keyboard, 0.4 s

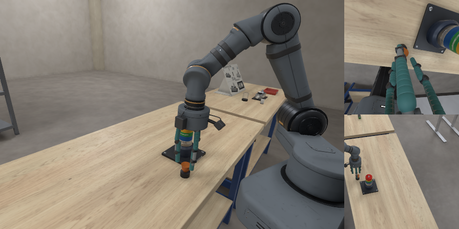R 81 389 567, 0 100 0, -30 0 95, 56. Base. Camera 1323, 2 36 93, 100 -7 0

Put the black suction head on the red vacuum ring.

> a2 f29 w7 e10
